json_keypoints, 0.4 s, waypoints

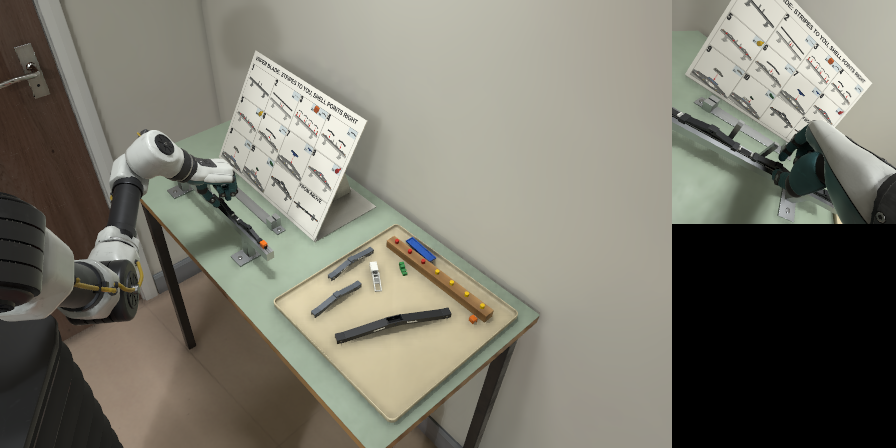R 571 -332 104, 5 -9 -99, 50 -86 10, 5, tips 15 32 125, 16 61 126, 6 43 70, -10 41 63, -21 38 58. Base. Camera -406 -481 916, 73 -8 -68, -11 -99 0
{"arm": {"points": [565.2, -320.6, 222.9, 564.5, -320.9, 102.3, 576.8, -342.4, 104.8], "thumb": [14.9, 32.5, 124.5], "index": [15.7, 61.5, 125.5], "middle": [6.3, 43.3, 70.3], "ring": [-10.1, 41.0, 63.1], "little": [-21.1, 38.2, 57.6]}, "base": [0.0, 0.0, 0.000]}

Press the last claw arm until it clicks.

{"arm": {"points": [572.2, -331.6, 236.4, 571.2, -331.4, 115.8, 583.5, -353.0, 118.2], "thumb": [14.9, 31.4, 124.5], "index": [15.5, 61.3, 125.4], "middle": [6.3, 43.3, 73.4], "ring": [-10.1, 40.9, 65.1], "little": [-20.4, 38.3, 58.1]}, "base": [0.2, -0.4, 0.000]}
